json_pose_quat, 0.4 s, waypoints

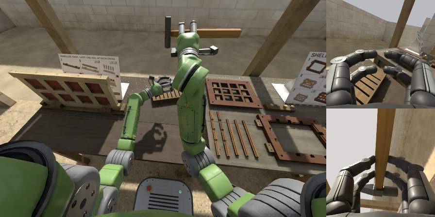R 599 -30 1225, 100 2 5, 5 -12 -99, 19, tips 20 -15 146, 18 20 146, -18 14 144, -18 -18 147. L 676 16 939, 69 -72 5, -71 -66 23, 12, tips 18 14 131, 18 -14 131, -18 -14 131, -18 14 131. Base. Head 6 53. Camera 108 8 1402, 60 6 -80, 10 -99 0
{"right": {"position": [0.599, -0.030, 1.225], "rotation": [0.485, -0.522, 0.452, -0.537], "gripper": 0.019, "thumb": [0.020, -0.015, 0.146], "index": [0.018, 0.020, 0.146], "middle": [-0.018, 0.014, 0.144], "ring": [-0.018, -0.018, 0.147]}, "left": {"position": [0.676, 0.016, 0.939], "rotation": [0.360, 0.661, -0.197, 0.628], "gripper": 0.012, "thumb": [0.018, 0.014, 0.131], "index": [0.018, -0.014, 0.131], "middle": [-0.018, -0.014, 0.131], "ring": [-0.018, 0.014, 0.131]}, "base": [0.000, 0.000, 0.000], "head": [0.101, 0.920]}

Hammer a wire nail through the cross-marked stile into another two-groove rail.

{"right": {"position": [0.599, -0.030, 1.226], "rotation": [0.487, -0.521, 0.452, -0.536], "gripper": 0.004, "thumb": [0.019, 0.017, 0.128], "index": [0.016, -0.024, 0.119], "middle": [-0.020, -0.027, 0.115], "ring": [-0.020, 0.025, 0.120]}, "left": {"position": [0.725, -0.072, 0.877], "rotation": [0.288, 0.687, -0.226, 0.628]}}
